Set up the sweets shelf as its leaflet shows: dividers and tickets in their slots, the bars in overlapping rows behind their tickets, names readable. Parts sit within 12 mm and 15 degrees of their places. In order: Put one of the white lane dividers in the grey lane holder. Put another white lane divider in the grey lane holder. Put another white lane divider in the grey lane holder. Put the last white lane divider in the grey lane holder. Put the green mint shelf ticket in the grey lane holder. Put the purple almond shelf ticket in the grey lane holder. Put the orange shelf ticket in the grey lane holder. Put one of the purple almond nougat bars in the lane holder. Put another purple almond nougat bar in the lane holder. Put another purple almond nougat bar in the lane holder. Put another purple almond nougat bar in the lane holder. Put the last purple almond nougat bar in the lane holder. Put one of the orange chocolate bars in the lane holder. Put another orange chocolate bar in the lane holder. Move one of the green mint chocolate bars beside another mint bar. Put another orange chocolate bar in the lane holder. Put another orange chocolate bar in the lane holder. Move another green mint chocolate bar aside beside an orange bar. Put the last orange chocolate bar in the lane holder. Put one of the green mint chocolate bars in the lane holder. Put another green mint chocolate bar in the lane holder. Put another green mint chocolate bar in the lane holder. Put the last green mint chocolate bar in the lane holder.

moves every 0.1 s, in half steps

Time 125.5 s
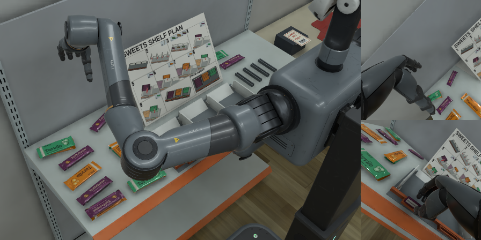C547 R524781487490599507430488571021t517528623i525565625m506565624r487541566e618750514 L434695491498600501550502413096t517513622i529394623m506393625r482393621e484679394

R508456516
R515470537e514496530
R527486571
R537496599
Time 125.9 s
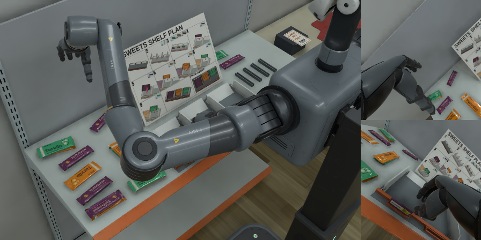C547 R528776498490599507430488571021t517528623i525565625m506565624r487541566e622749520 L434696490498600501550502413096t517513622i529394623m506393625r482393621e484679394

R545500616
R548502623e579476565
R550504625502500499500e580466564
R550504625e580460554
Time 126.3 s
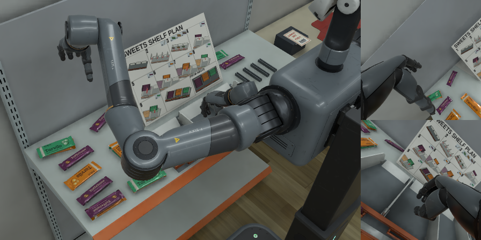C547 R538776525491599507430489571021t517528623i525565625m506565624r487541566e639744534 L435695491498600501550502413096t517513622i529394623m506393625r482393621e484679395

R552500625502502499500e580454548
R558496625e582448544
R569498619e589440536
R579500611e591432527
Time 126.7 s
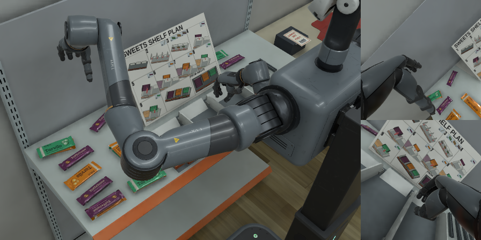C547 R552776551491599507431489571021t517528623i525565625m506565624r487541566e658732543 L434695491498600501550502413096t517513622i529394623m506393625r482393621e484679394

R589502600
R596504592500502497500
R599502587
R604500583e577398499
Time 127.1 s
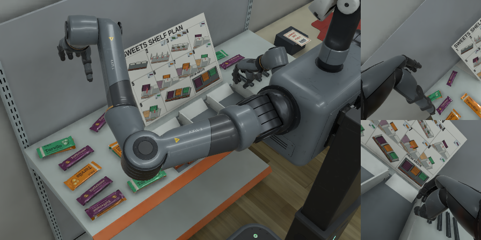C547 R570777569492599507431490572021t517528623i525565625m506565624r487541566e677715545 L435695491498600501550502413096t517513622i529394623m506393625r482393621e484679395

R613496576e572384493
R621494569e563378485
R622496561502502499500e549380481
R618498553e532390479 Le499502498
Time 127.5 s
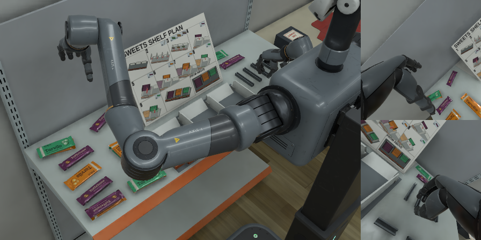C547 R599776586492599508431489572021t517528623i525565625m506565624r487541566e691689542 L435695491498600501550502413096t517513622i529394623m506393625r482393621e484679395

R612498543
R608500538
R606504535
R607506537
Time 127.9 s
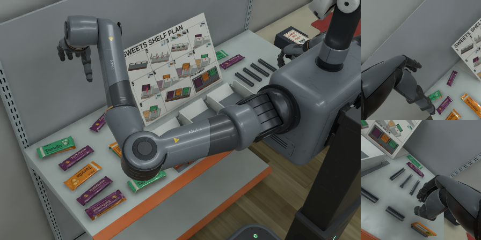C547 R622776594493599508431489572021t517528623i525565625m506565624r487541566e697675535 L434696491498600501550502413096t517513622i529394623m506393625r482393621e484679395

R592504531
R570502523
R541502513500502497500
hold
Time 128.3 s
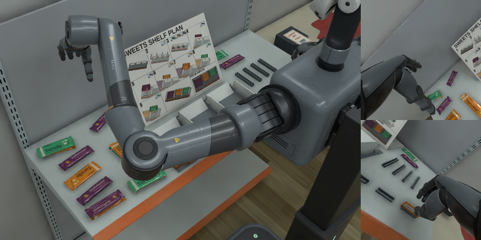C547 R635776598493599508432490572021t517528623i525565625m506565624r487541566e700674529 L435695491498600501550502413096t517513622i529394623m506393625r482393621e484679395

R501500502
hold
hold
R503516500
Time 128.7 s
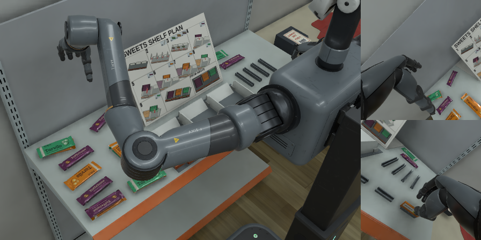C547 R635776599494599508432490572021t517528623i525565625m506565624r487541566e700674529 L434695491498600501550502413096t517513622i529394623m506393625r482393621e484679395

R504538502
R503546503
R501542502500500503500
R500526500
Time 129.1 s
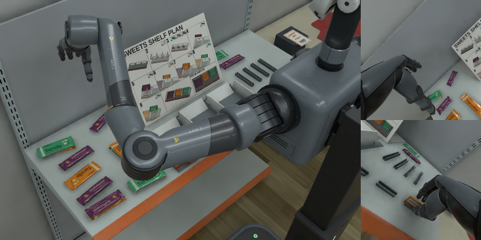C547 R635786599493599507432490572021t517528623i525565625m506565624r487541566e700682529 L435695491498600501550502413096t517513622i529394623m506393625r482393621e484679395

R500510497500500500500
hold
hold
Ri500498500
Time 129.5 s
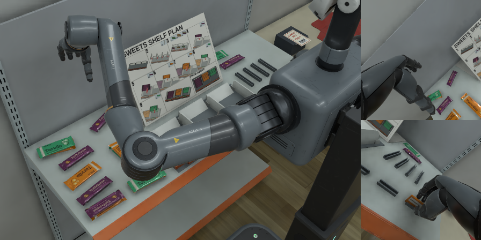C547 R635786599493599508432490572021t517528623i525565625m506565624r487541566e700684529 L435695490498600501550502413096t517513622i529394623m506393625r482393621e484679395

Rt500503501i499495500m500496501
Ri499495500
Rt500504500i499494500m500495500
Rt500506500i499494500m500494500
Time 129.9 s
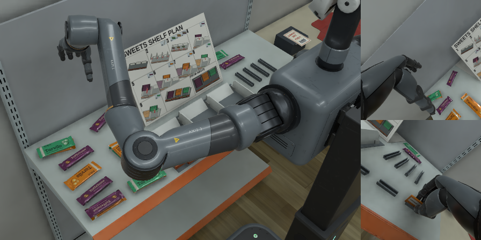C547 R635786599493599508432490572012t517532624i525559625m506560625r487541566e700684529 L435695491498600501550502413096t517513622i529394623m506393625r482393621e484679395

Rt500506500i499494500m500494500
Rt500505500i499494500m500494500
Rt500505500i500495500m500494500
Rt500502499i500497499m500499499
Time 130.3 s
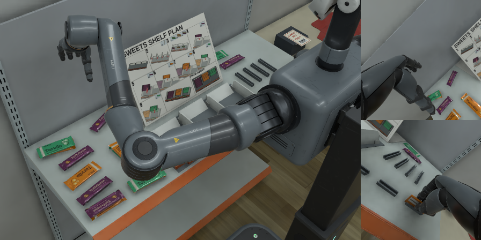C547 R635786599493599508432490572001t516536624i524554626m506554625r487541566e700684529 L435695491498600501550502413096t517513622i529394623m506393625r482393621e484679395

R500488500t501512496i499493497m500495497r500500499
R500470500t503522491i499489495m500492495r500500497
R500452500t504526489i499487494m500489494
R499440498r500500497
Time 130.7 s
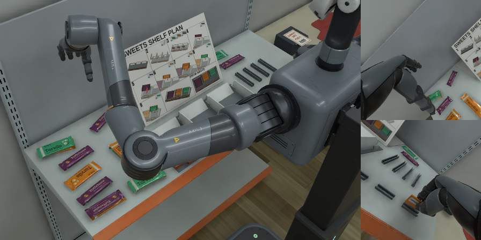C547 R636778599493599508432490573000t516538623i524553625m506553624r487541564e700678529 L435695491498600501550502413096t517513622i529394623m506393625r482393621e484679395

R497446500i499486494m500489494r500500497e502454490
R498462501e509484480
R500476500r500500497e518514468
R500488497e514516476
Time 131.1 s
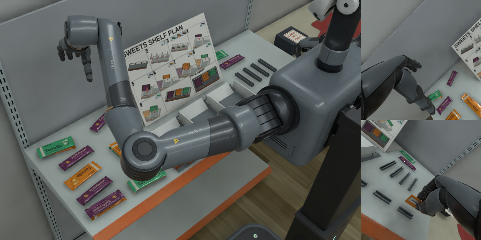C547 R635770599492599507432489572000t516538623i524553625m506553624r487541560e702674525 L434695491498600501550502413096t517513622i529394623m506393625r482393621e484680395

R500496497r500501497e505508491
hold
hold
Rr500501498
Re505512491
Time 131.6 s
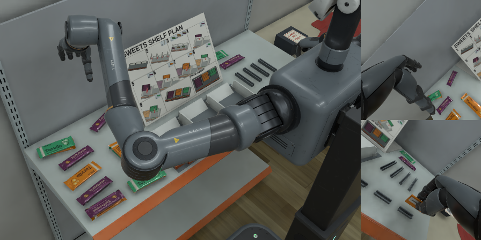C547 R635770599493599508432490572000t516538623i524553625m506553624r487542557e703675524 L435695491498600501550502413096t517513622i529394623m506393625r482393621e484679395

Re509526482 Le500496497
Re509536480
Re510548471
Re509556467
